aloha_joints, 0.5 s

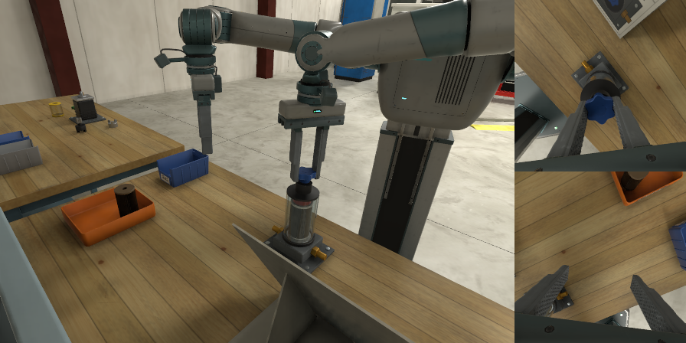R joints 117 75 -114 109 -83 90 83, 506 -500 253, 0 0 -100, -78 -63 0, 102. L joints 103 -15 -102 79 -75 78 132, 501 -235 221, 0 0 -100, 67 -74 0, 41. Torso joints 706. Base. Camera 1091 -75 536, -80 -38 -46, -44 90 2
[1.796, -0.258, -1.782, 1.372, -1.302, 1.357, 2.311, 0.32, 2.045, 1.316, -1.996, 1.894, -1.451, 1.567, 1.443, 0.80, 0.706, 0.000, 0.000, 0.000]

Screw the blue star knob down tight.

[1.762, -0.250, -1.741, 1.376, -1.348, 1.397, 1.707, 0.24, 2.046, 1.316, -1.996, 1.895, -1.452, 1.567, 1.444, 0.80, 0.706, 0.000, 0.000, 0.000]
